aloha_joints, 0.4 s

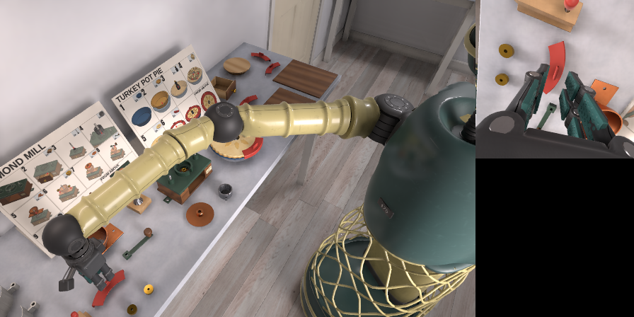R joints 97 16 80 47 -79 -89 -9, 1009 -118 948, 0 0 -100, 63 -78 0, 28. Torso joints 578. Base. Camera 783 335 1822, -23 -62 -75, -94 35 0
[1.699, 0.276, 1.388, 0.819, -1.382, -1.550, -0.151, 0.25, 0.578, 0.000, 0.000, 0.000]

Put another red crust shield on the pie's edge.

[1.668, 0.276, 1.396, 0.817, -1.402, -1.531, -0.151, 0.21, 0.579, 0.000, 0.000, 0.000]
